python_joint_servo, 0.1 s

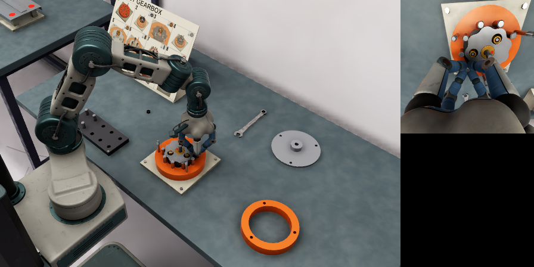R joints -61 103 23 100 0 57 -84, 437 -116 942, 0 0 -100, 74 68 0, 7, tips 0 -13 156, 13 0 158, 0 13 157, -12 0 158. Torso joints 593. Base. Camera -242 -740 1966, 52 46 -72, 67 -74 0
arm.servo_j([-1.072, 1.797, 0.409, 1.743, -0.004, 0.990, -1.465])
arm.gripper.move(0.007)
arm.move_thumb(0.000, -0.013, 0.156)
arm.move_index(0.013, 0.000, 0.158)
arm.move_middle(0.000, 0.013, 0.157)
arm.move_ring(-0.012, 0.000, 0.158)
torso.move(0.593)
base.move(0.000, 0.000, 0.000)

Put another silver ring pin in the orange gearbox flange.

arm.servo_j([-1.072, 1.797, 0.418, 1.748, -0.004, 0.976, -1.464])
arm.gripper.move(0.000)
arm.move_thumb(0.000, -0.007, 0.153)
arm.move_index(0.000, 0.001, 0.151)
arm.move_middle(0.000, 0.001, 0.151)
arm.move_ring(0.001, 0.001, 0.151)
